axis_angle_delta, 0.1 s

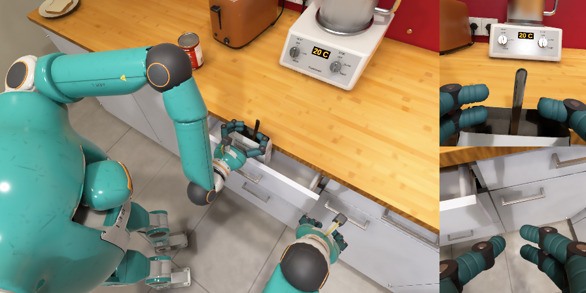R 619 -145 926, 46 34 -82, 58 -81 0, 14, tips 0 -16 146, 12 15 147, -12 15 147. L 511 154 968, 70 71 -9, 71 -70 1, 44, tips 0 31 129, 12 -29 130, -12 -31 130. Camera 418 -251 1586, -1 51 -86, 98 -16 -11

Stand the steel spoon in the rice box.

right position: 0.0 0.0 0.1; gripper: 1.5; thumb: 0.0 0.0 0.0; index: 0.0 0.0 0.0; middle: 0.0 0.0 0.0
left position: 0.0 0.0 2.1; rotation: -0.63 0.78 0.00 4.7; gripper: 4.5; thumb: 0.0 0.0 0.0; index: 0.0 0.0 0.0; middle: 0.0 0.0 0.1
